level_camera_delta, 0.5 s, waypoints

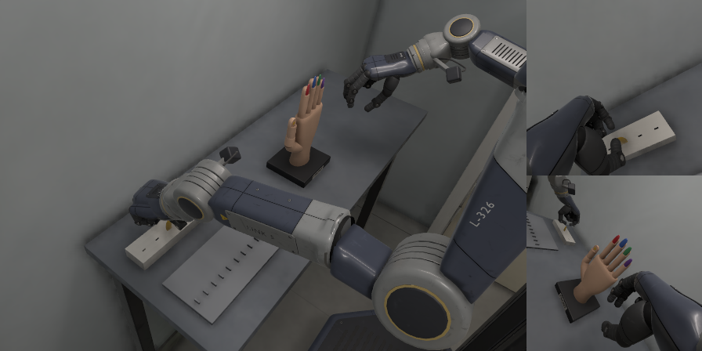R 262 482 752, -28 96 3, -96 -28 1, 30, tips 15 24 124, 24 69 125, 6 69 125, -10 40 66, -21 39 59. L -134 595 479, 0 99 15, 85 8 -52, 7, tips 17 -31 106, 18 -63 108, 6 -43 74, -10 -40 66, -21 -39 59. Base. Camera 650, 6 69 72, 100 -9 0

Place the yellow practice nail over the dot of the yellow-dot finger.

R500500500500500500501t500500500i500500500m500500500r500500500l500500500 L499520500500500500500t501500500i500500500m500500500r500500500l501500500 B500500500
